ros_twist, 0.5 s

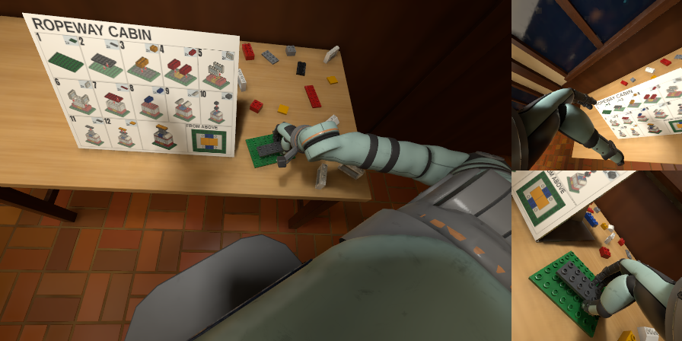R 383 -309 732, 3 1 -100, 98 -18 3, 26, tips 12 19 104, 17 58 106, 3 59 105. L 468 3 1179, 0 0 -100, -100 0 0, 81, tips 13 10 103, 18 -89 104, 3 -90 105. Base. Head -30 55. Camera 157 -38 1274, 32 -29 -90, -49 -87 10

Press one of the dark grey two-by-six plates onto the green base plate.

right_twist: {linear: {x: -0.001, y: 0.006, z: -0.008}, angular: {x: 0.00, y: 0.00, z: -0.02}}
right_gripper: {position: 0.012}
right_thumb: {thumb_x: 0.000, thumb_y: 0.000, thumb_z: 0.000}
right_index: {index_x: 0.000, index_y: 0.000, index_z: 0.000}
right_middle: {middle_x: 0.000, middle_y: 0.000, middle_z: 0.000}
left_twist: {linear: {x: 0.000, y: 0.000, z: 0.000}, angular: {x: 0.00, y: 0.00, z: 0.00}}
left_gripper: {position: 0.081}
left_thumb: {thumb_x: 0.000, thumb_y: 0.000, thumb_z: 0.000}
left_index: {index_x: 0.000, index_y: 0.000, index_z: 0.000}
left_middle: {middle_x: 0.000, middle_y: 0.000, middle_z: 0.000}
cmd_vel: {linear: {x: 0.000, y: 0.000}, angular: {z: 0.000}}
head: {pan: 0.00, tilt: 0.00}
